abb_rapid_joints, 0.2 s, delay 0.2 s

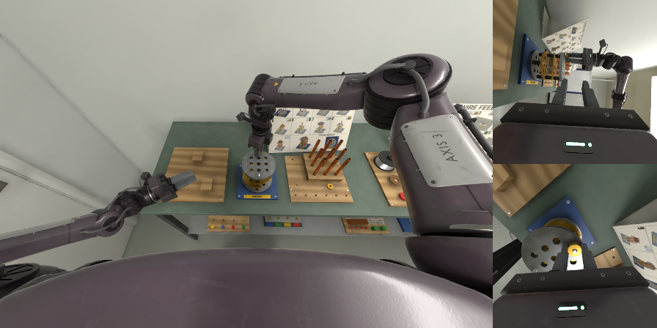R joints 99 9 -119 71 -67 17 -88, 554 -52 1018, 0 0 -100, 88 -48 0, 25. L joints 27 80 -85 107 32 42 -32, 415 197 1051, 48 -88 0, 0 0 100, 28. Torso joints 864. Base. Head 0 56. Camera 127 1 1563, 56 0 -83, 0 -100 0
T_ROB_R: MoveAbsJ [99.3,8.6,-119.2,71.0,-66.5,17.4,-87.8], vmax, fine, tool0;
T_ROB_R: g_MoveTo 24.7;
T_ROB_L: MoveAbsJ [26.9,79.8,-84.6,106.7,32.3,42.3,-31.6], vmax, fine, tool0;
T_ROB_L: g_MoveTo 27.9;
Set_torso [863.9];
Set_base [0.0,0.0,0.0];
Set_head [-0.1,56.1];

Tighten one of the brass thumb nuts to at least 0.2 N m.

T_ROB_R: MoveAbsJ [94.0,10.1,-111.2,68.3,-72.3,10.8,-43.1], vmax, fine, tool0;
T_ROB_R: g_MoveTo 14.8;
T_ROB_L: MoveAbsJ [26.7,78.9,-84.8,105.6,32.6,42.6,-31.7], vmax, fine, tool0;
Set_torso [869.7];
Set_base [0.1,0.1,0.0];
